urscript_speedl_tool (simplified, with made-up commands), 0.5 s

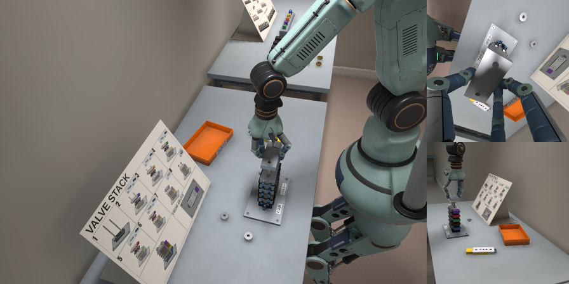R 110 678 663, 1 100 0, -95 1 32, 25, tips 0 -50 146, 5 3 145, -4 3 146. Base. Camera 887, -4 68 73, 100 6 0

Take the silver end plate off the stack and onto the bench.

speedl(in_tool([0.001, 0.085, 0.013, 0.00, 0.00, 0.00]), a=5)
rq_move(179)
set_thumb([0.000, 0.000, 0.000])
set_index([0.000, 0.000, 0.000])
set_middle([0.000, 0.000, 0.000])
set_base([0.000, 0.000, 0.000])
